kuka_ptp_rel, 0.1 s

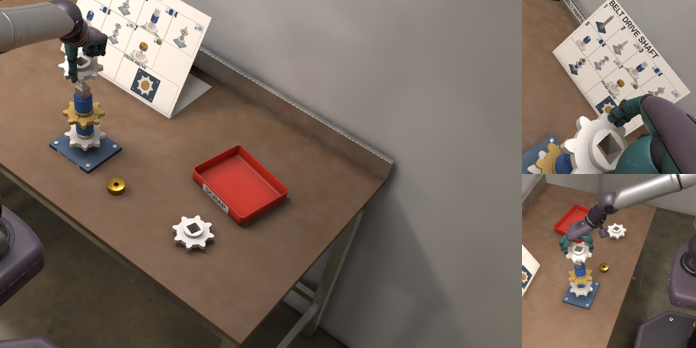R joints -9 6 5 109 8 28 -12, 507 138 275, 0 0 -100, 94 35 0, 75, tips 15 3 125, 23 91 126, 7 94 126, -10 43 56, -22 42 51. Torso joints 692. Camera -409 -765 1320, 63 28 -73, 54 -83 15

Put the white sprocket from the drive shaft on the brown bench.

PTP_REL {A1 0.99, A2 0.20, A3 -0.06, A4 -0.20, A5 1.26, A6 0.15, A7 -1.96}
GRIP(59.8)
